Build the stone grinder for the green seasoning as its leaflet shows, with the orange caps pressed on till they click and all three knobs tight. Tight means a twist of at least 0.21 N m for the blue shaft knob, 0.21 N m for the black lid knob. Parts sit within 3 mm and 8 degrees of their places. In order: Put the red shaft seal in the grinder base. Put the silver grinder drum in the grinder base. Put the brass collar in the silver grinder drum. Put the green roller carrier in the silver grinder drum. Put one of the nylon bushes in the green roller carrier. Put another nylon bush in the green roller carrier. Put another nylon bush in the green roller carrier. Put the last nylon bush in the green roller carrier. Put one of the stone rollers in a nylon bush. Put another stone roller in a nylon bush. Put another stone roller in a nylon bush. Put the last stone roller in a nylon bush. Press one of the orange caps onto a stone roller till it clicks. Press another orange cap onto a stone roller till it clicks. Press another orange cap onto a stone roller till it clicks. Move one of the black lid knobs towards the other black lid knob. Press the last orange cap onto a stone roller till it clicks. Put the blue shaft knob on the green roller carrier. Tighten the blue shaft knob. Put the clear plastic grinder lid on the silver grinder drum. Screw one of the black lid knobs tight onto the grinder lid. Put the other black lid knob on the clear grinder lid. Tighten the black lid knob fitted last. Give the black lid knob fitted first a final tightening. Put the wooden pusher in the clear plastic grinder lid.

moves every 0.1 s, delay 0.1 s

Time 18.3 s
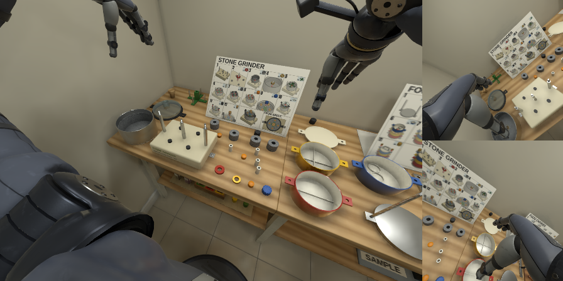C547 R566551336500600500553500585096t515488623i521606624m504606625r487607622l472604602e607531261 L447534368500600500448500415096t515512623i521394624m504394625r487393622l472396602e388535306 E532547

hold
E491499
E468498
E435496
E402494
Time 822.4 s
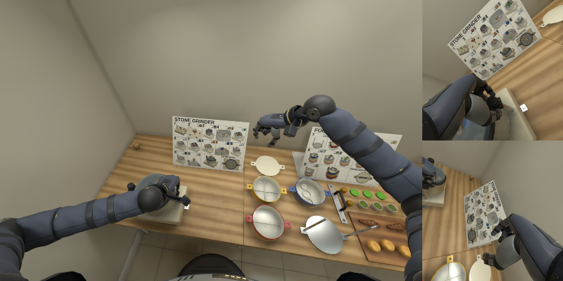C549 R551615350500600500428500570027t514518624i515575626m506544574r490540566l478539560e620588278 L463665319500600500487500401019t515477625i516429626m507456574r490459565l478460558e385603264 E500549

L500495500l500501501
L500494500500499500500
L500493500500498500500
L500493500500495500500
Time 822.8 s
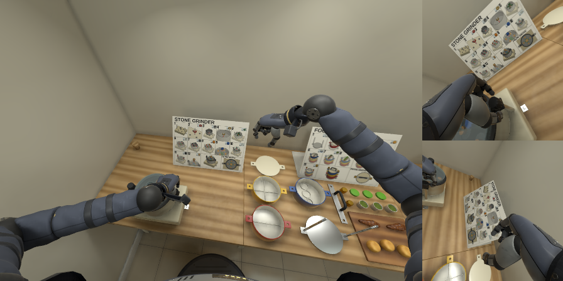C549 R551615350500600500428500570027t514518624i515575626m506544574r490540566l478539560e620588278 L463663319500600500487500401025t515481625i515426626m507456574r490460566l479461560e385602264 E500549

L499493501500491500500
L499493501500490500500
L500494500500492500500
L500496500499494500500
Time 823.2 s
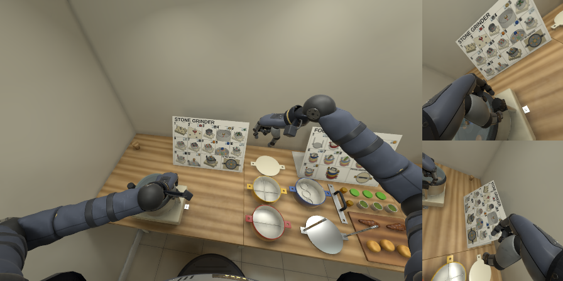C549 R551615350500600500428500570027t514518624i515575626m506544574r490540566l478539560e620588278 L463660319500600501498501400025t515481625i515426626m507456574r490460566l479461560e387604265 E500549

L500497500499496500500
L500498500500497500500
hold
L500500500
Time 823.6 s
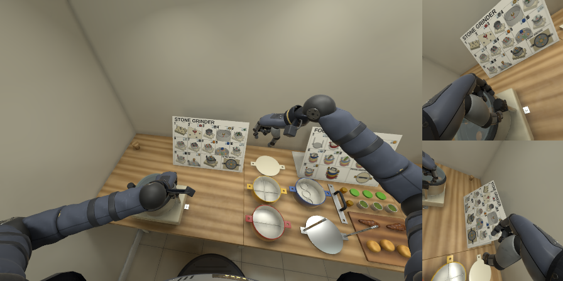C549 R551615350500600500428500570027t514518624i515575626m506544574r490540566l478539560e620588278 L463658319500600500506500400025t515481625i515426626m507456574r490460566l479461560e388605265 E500549

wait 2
Lt500502500i500497500m499500502
Lt500510501i502487501m499497518
Lt500521501i504478501m498481539
Lt500526498i506478499m500449545
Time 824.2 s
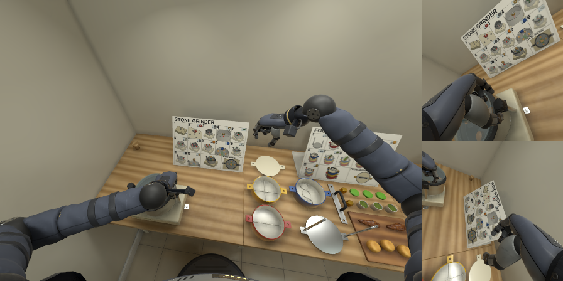C549 R551615350500600500428500570027t514518624i515575626m506544574r490540566l478539560e620588278 L463658319500600500506500400036t515487626i516417627m506456587r490460566l479461560e388605265 E500549

Lt500521497i506483497m501447531
Lm502465510
Lm501481500
Li501496499
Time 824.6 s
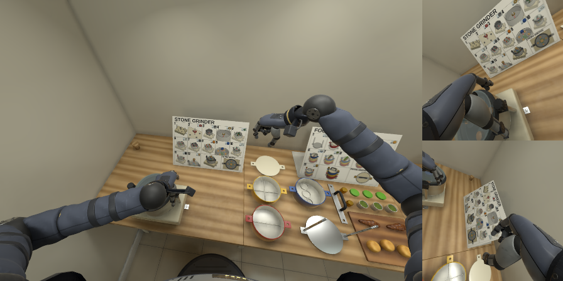C549 R551615350500600500428500570027t514518624i515575626m506544574r490540566l478539560e620588278 L463658319500600500506500400096t515512623i523398625m506402626r490460566l479461560e388605265 E500549

hold
hold
Lt500490502i500505501m500505500
L500501500t500483501i500514501m500512500
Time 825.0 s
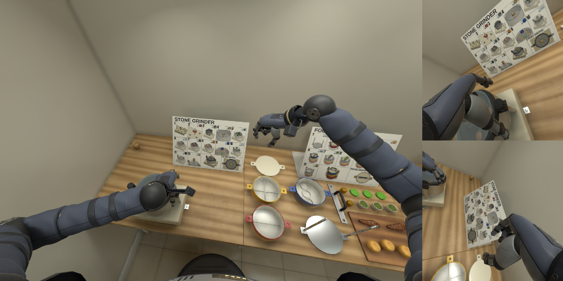C549 R551615350500600500428500570027t514518624i515575626m506544574r490540566l478539560e620588278 L463658319500600500506500400096t515512623i523395624m506394625r490460566l479461560e388605265 E500549

Lt500485501i500513501m500512500
L500502500t500489500i500510500m500512500
L501503500t500488500i500510500m500512500
L501504500t500487500i500510500m500512500
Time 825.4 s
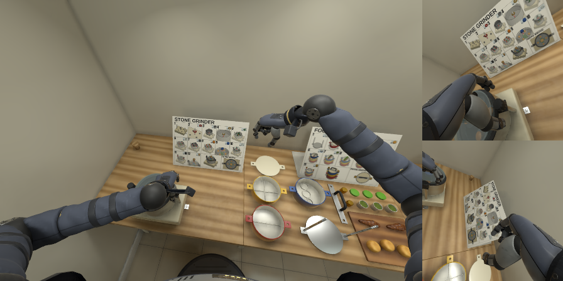C549 R551615350500600500428500570027t514518624i515575626m506544574r490540566l478539560e620588278 L462659319500600500506500400069t515494625i523411626m506409625r490460566l479461560e388605265 E500549

L500504500500501500500t500489500i500510500m500512500
L500504500t500497500i500509500m500505500
L500504500t500498500i500505500m500505500
L500504500i500501500m500502500
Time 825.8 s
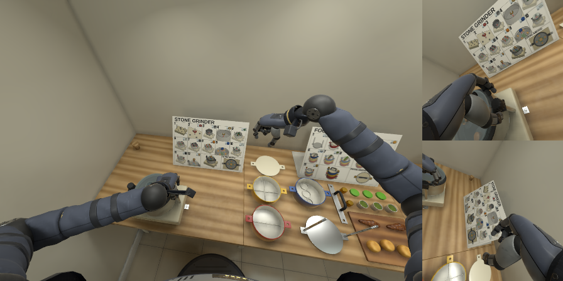C549 R551615350500600500428500570027t514518624i515575626m506544574r490540566l478539560e620588278 L463661319500600500505500400045t515483625i523424626m506422625r490460566l479461560e388606265 E500549

L499504500t500493499i500503499m500505499r500500498l500499498
L500504500t500499500i500502500m500501500r500500499l501500500
L500504500i500501500m500501500r500500501
L500504500r500500501l500500501
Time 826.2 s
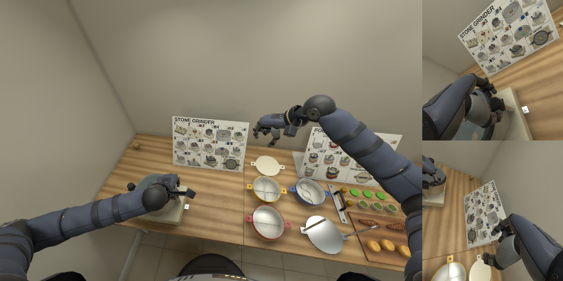C549 R551615350500600500428500570027t514518624i515575626m506544574r490540566l478539560e620588278 L463663319500600500505500400039t515479624i523426626m506425625r490460565l479461559e389606265 E500549

L499504500
L500503500
L500503500
hold
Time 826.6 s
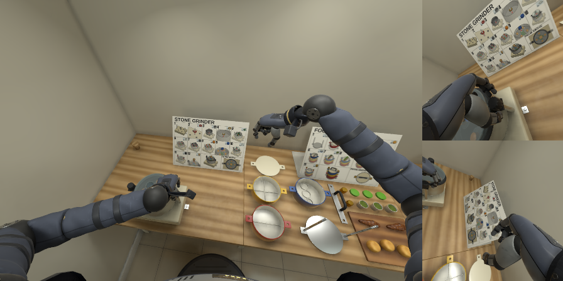C549 R551615350500600500428500570027t514518624i515575626m506544574r490540566l478539560e620588278 L463664320500600500505500400040t515481625i523426626m506425625r490460566l479461560e389607264 E500549

L500501499
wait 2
L500500500t500498500i500502500
Lt500494500i500506500m500504500
hold
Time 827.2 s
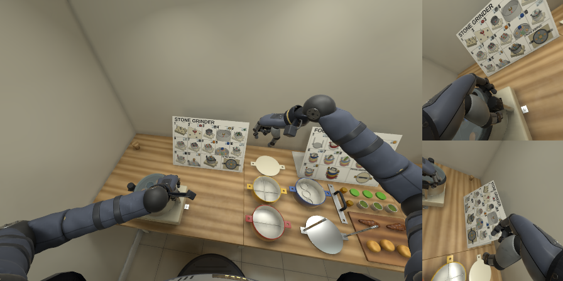C549 R551615350500600500428500570027t514518624i515575626m506544574r490540566l478539560e620588278 L463665319500600500505500400040t515481625i523426626m506425625r490460566l479461560e389607264 E500549

Lt500495500i500506500m500504500
Lt500495500i500506500m500504500
Lt500495500i500506500m500504501
Lt500500499i500506500m500504501
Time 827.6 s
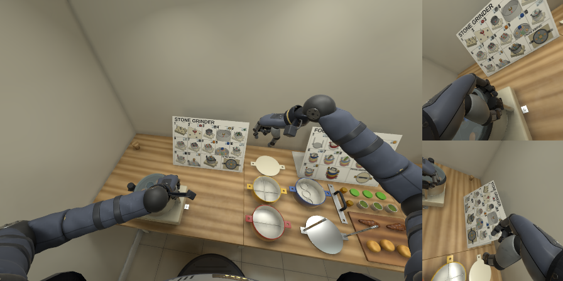C549 R551615350500600500428500570027t514518624i515575626m506544574r490540566l478539560e620588278 L463665319500600500505500400027t515474625i523434626m506430625r490460566l479461560e389607264 E500549

Li500506500m500505500
Li500501499m500506499
Lm500506499
Lt501493499i499507498m500503499
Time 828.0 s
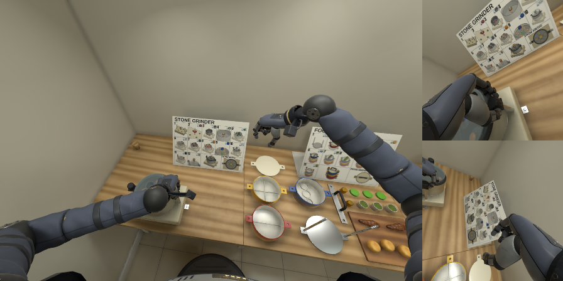C549 R551615350500600500428500570027t514518624i515575626m506544574r490540566l478539560e620588278 L463665320500600500505500400023t515475624i524438626m506436626r490460566l479461560e389607264 E500549

Lt502480494i498514496m500508496r500500497l500500497
Lt502474491i498516495m500511494l501500497
Lt502474491m499512494r500500497
Lt502476492m499511495r500500497l501499498
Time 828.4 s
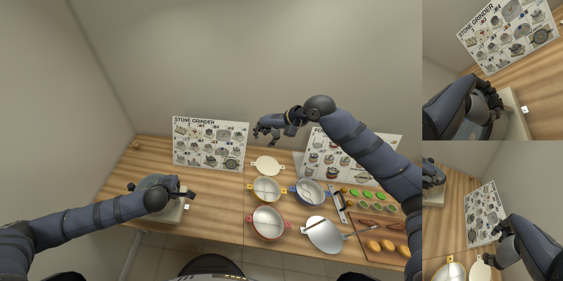C549 R551615350500600500428500570027t514518624i515575626m506544574r490540566l478539560e620588278 L463665320500600500505500400019t515473623i524440626m506437625r490460564l479461557e389607264 E500549

Ll500500498
Lr500500497l500500498
Lr500500497l500500498
hold
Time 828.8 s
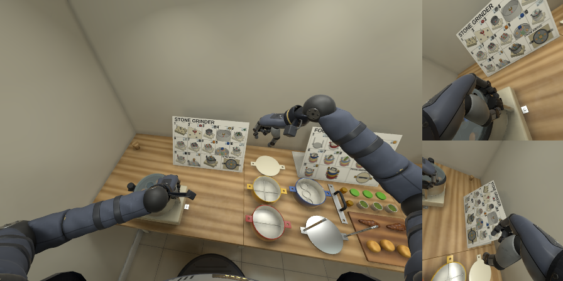C549 R551615350500600500428500570027t514518624i515575626m506544574r490540566l478539560e620588278 L463665319500600500505500400019t515472624i525440625m506437625r490460561l479460555e389607264 E500549

Lt503476492r500499497l500499498
hold
hold
L500500500500502500500r500499499l500499499
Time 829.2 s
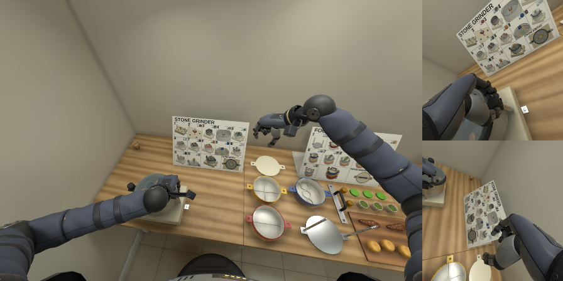C549 R551615350500600500428500570027t514518624i515575626m506544574r490540566l478539560e620588278 L463665319500600500505500400019t515472624i525440626m506437625r490459557l479459552e389607264 E500549

L500500500500504500500e497495503
L500500499500504500500
L500500500500504500500t503474491i496515494m500511495r499499499l500499499
L500500500500505500500t503471489i496517493m500513494
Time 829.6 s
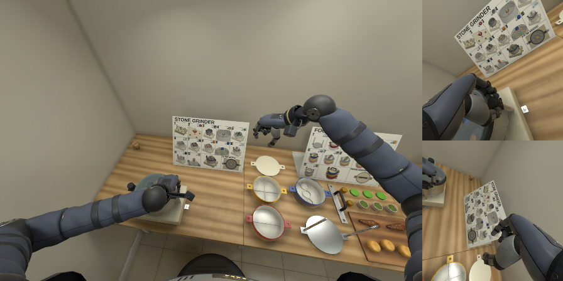C549 R551615350500600500428500570027t514518624i515575626m506544574r490540566l478539560e620588278 L463665320500600500499500400019t516472624i524440626m506437625r490458556l478458551e388605264 E500549

L500500500500505500500t503468487i496519492m500514493r499499499
L500500500500505500500t503466486i497520492m499515493
L500500500500505500500r500499500
L501500500500505500500t502466486
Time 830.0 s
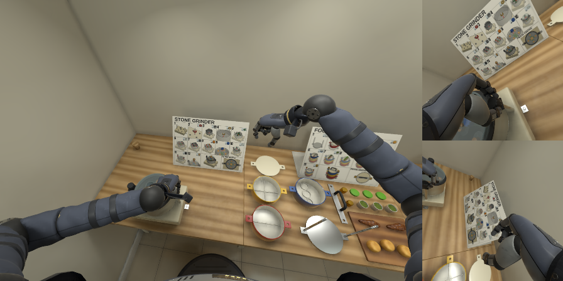C549 R551614350500600500428500570027t514518624i515575626m506544574r490540566l478539560e620588278 L463665320500600500493500400018t517472624i524440626m505438624r489457556l478458551e387604265 E500549

L501500499500505500500
L501500499500505500500
L500500500500505500500
L500500500500505500500
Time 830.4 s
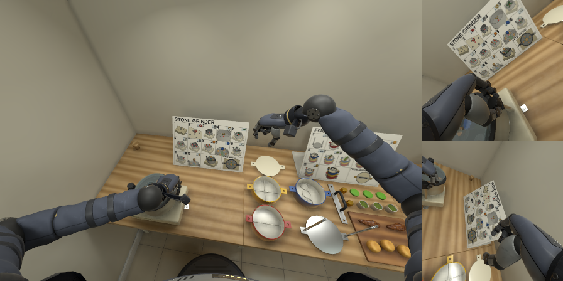C549 R551614350500600500428500570027t514518624i515575626m506544574r490540566l478539560e620588278 L463665320500600500486500401018t517472624i524440626m504438624r490457556l478458551e386602264 E500549

L501500500500504500500
L501500500500504500500
L500499500500505500500t501466486
L500500500500505500500
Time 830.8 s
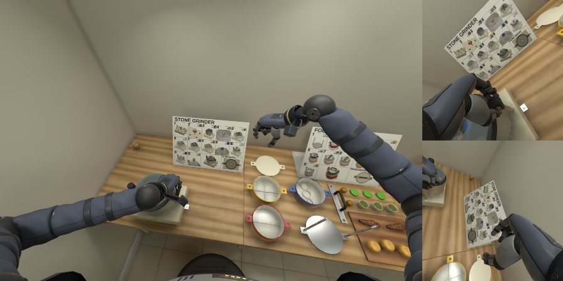C549 R551614350500600500428500570027t514518624i515575626m506544574r490540566l478539560e620588278 L463665320500600500478500402018t517472624i524440626m504438624r490457556l478458551e384601265 E500549

L500500500500505500500
L500500500500505500500
L500500500500505500500t500466486
L500500500500505500500
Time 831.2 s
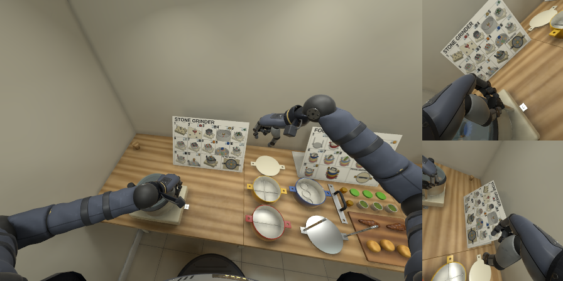C549 R551614350500600500428500570027t514518624i515575626m506544574r490540566l478539560e620588278 L463665320500600500472500404018t516472624i524440626m504438624r490457556l478458551e383599265 E500549

L500500500500505500500
L500500500500504500500
L500499500500505500500
L500499500500505500500
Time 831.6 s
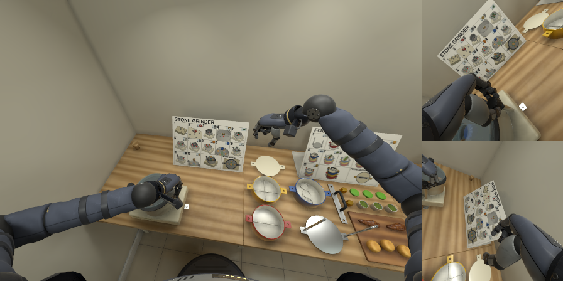C549 R551614350500600500428500570027t514518624i515575626m506544574r490540566l478539560e620588278 L463665320500600500466500406018t515472624i524440626m504438625r490457556l478458551e382598265 E500549

L500500500500505500500
L500500500500504500500
L500500501500504500500
L500500501500505500500
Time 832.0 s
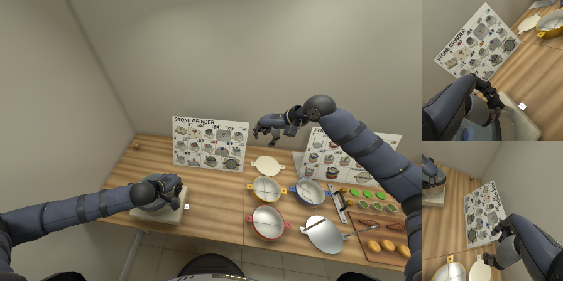C549 R551614350500600500428500570027t514518624i515575626m506544574r490540566l478539560e620588278 L463665320500600500460500409018t514472624i524440625m504438625r490457556l478458551e381597265 E500549

L500500500500505500500
L500500500500505500500
L500500501500505500500
L500500501500505500500t502466485m501514494
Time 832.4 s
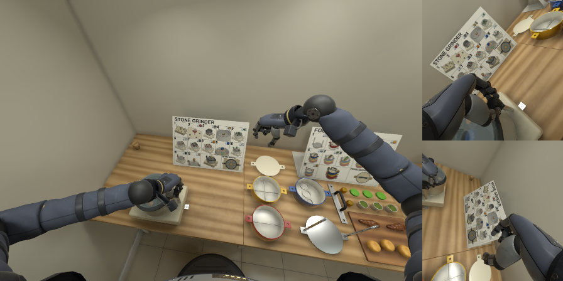C549 R551614350500600500428500570027t514518624i515575626m506544574r490540566l478539560e620588278 L463665320500600500453500412018t514472624i524441625m504438625r490457556l478458551e381595266 E500549

L500499500500505500500
L500500500500505500500
L500500501500504500500
L500500500500504500500
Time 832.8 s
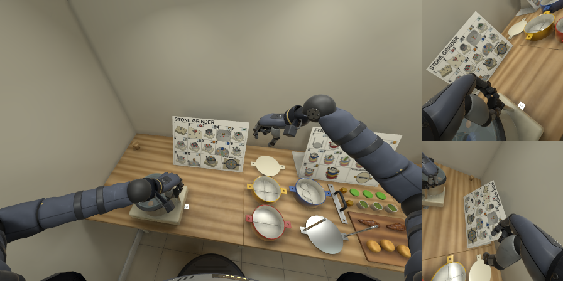C549 R551614350500600500428500570027t514518624i515575626m506544574r490540566l478539560e620588278 L463665320500600500447500415018t514472624i525441625m506438625r490457556l478458551e380594266 E500549

L500500500500505500500
L500500501500505500500
L500500501500505500500e499494505
L500500501500505500500
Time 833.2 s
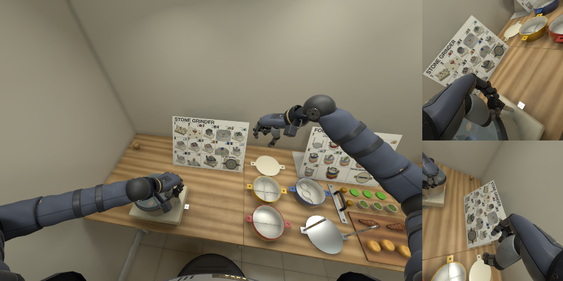C549 R551614350500600500428500570027t514518624i515575626m506544574r490540566l478539560e620588278 L463665320500600500441500419018t514472624i525441625m506438625r490457556l478458551e379592267 E500549

L500500501500505500500
L500500501500505500500
L500500501500504500500
L500500501500504500500
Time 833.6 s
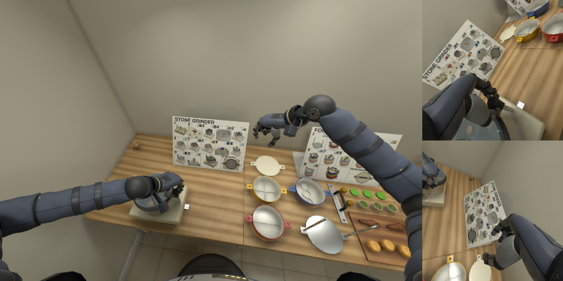C549 R551614350500600500428500570027t514518624i515575626m506544574r490540566l478539560e620588278 L463665320500600500436500424018t514472624i525441625m506438625r490457556l478458551e379590268 E500549

L500500501500505500500
Lt504466485
hold
hold
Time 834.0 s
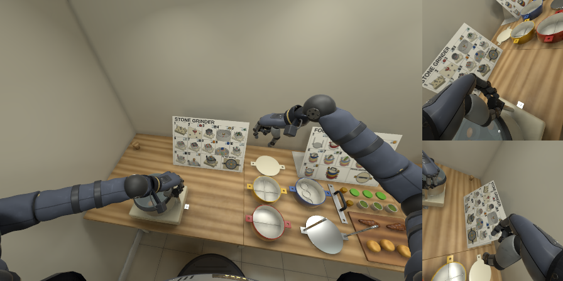C549 R551614350500600500428500570027t514518624i515575626m506544574r490540566l478539560e620588278 L463665320500600500432500427018t514473624i524440626m506438625r490457556l478458551e379589269 E500549

Lt502482494i497510496m500507497
Lt499500500i500501500m500501500
Lt500501500i500499500m500499500
Lt500502500i500497500m500497500
L500500500t500502500i500496500m500496500
Lt500506500i500489500m500492500r500501502l500501501
Lt500507500i500489500m500492500r500503503l501502505
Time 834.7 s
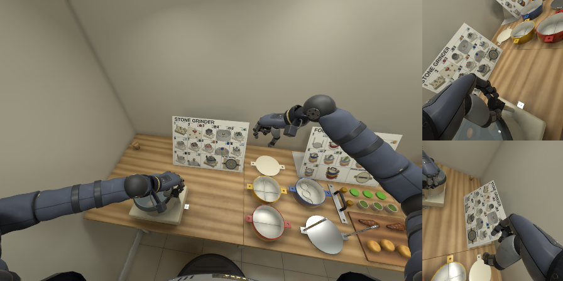C549 R551614350500600500428500570027t514518624i515575626m506544574r490540566l478539560e620588278 L463665320500600500432500427025t514476624i524437626m506435625r490457556l478458551e379589269 E500549

Lt501503500r500501505l500501503
Lt501500500i499497500r500501503l501502505
Lr500500502l500500503
Lt500499500r500500502l500500502
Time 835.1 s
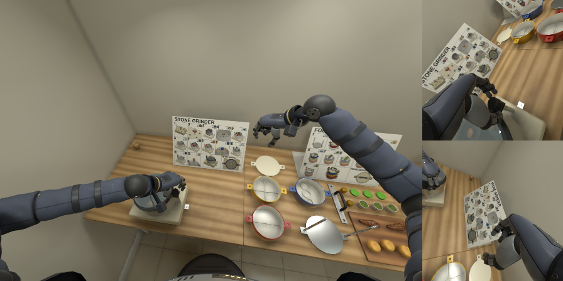C549 R551614350500600500428500570027t514518624i515575626m506544574r490540566l478539560e620588278 L463665320500600500432500427039t515481624i524427626m506427625r490459561l478460555e379589269 E500549

Lr500500502l500500502
L500500500500496500500r500500502
L500500500500489500500r500500502
L500500499500484501500r500500502l501500501
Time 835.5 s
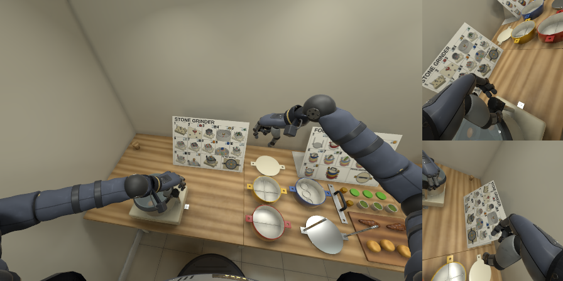C549 R551614350500600500428500570027t514518624i515575626m506544574r490540566l478539560e620588278 L463665320500600500433500425038t515480624i524427626m506427625r490459563l478460558e379589269 E500549

L500500499500482501500r500500502
L500500500500482500500l500501501
L500500500500482500500
L500500500500482500500
